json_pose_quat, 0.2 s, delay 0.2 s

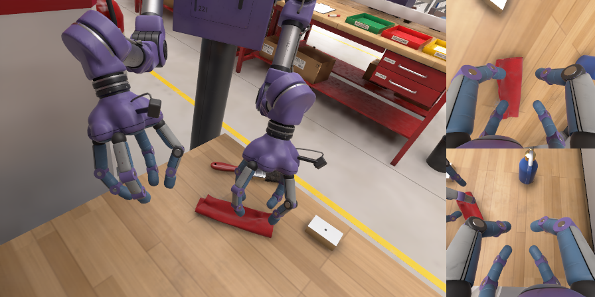R 808 11 1073, 34 46 -82, 32 -88 -36, 60, tips 0 -40 179, 40 0 179, 0 40 179, -40 0 179. L 705 243 970, 40 -1 -92, 65 71 27, 86, tips 0 53 179, 53 0 178, 0 -53 179, -53 0 179. Camera 1151 152 1506, -76 -3 -65, -18 97 16
{"right": {"position": [0.808, 0.011, 1.073], "rotation": [0.219, -0.946, -0.118, -0.210], "gripper": 0.060, "thumb": [0.000, -0.040, 0.179], "index": [0.040, 0.000, 0.179], "middle": [0.000, 0.040, 0.179], "ring": [-0.040, 0.000, 0.179]}, "left": {"position": [0.705, 0.243, 0.970], "rotation": [0.189, 0.377, 0.904, 0.072], "gripper": 0.086, "thumb": [0.000, 0.053, 0.179], "index": [0.053, 0.000, 0.178], "middle": [0.000, -0.053, 0.179], "ring": [-0.053, 0.000, 0.179]}}

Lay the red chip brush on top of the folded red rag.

{"right": {"index": [0.041, 0.000, 0.179], "ring": [-0.041, 0.000, 0.179]}, "left": {"position": [0.700, 0.243, 0.980], "rotation": [0.180, 0.378, 0.906, 0.068], "ring": [-0.053, 0.000, 0.178]}}
